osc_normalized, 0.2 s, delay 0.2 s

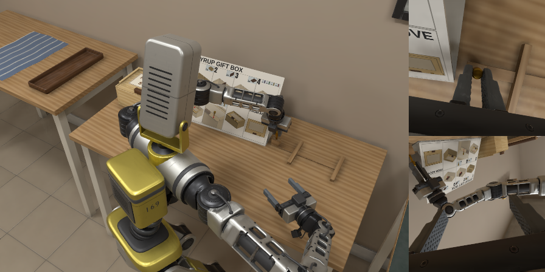R 337 -214 160, 17 99 -4, -99 17 0, 90. L 608 47 76, 35 13 -93, 37 -93 0, 15. Base. Camera -369 -726 1150, 45 59 -67, 79 -61 0

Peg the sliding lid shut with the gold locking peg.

[0.000, 0.000, 0.000, 0.000, 0.000, 0.000, -0.64, 0.000, -0.004, 0.047, 0.000, 0.000, 0.000, 1.00, 0.000, 0.000, 0.000]
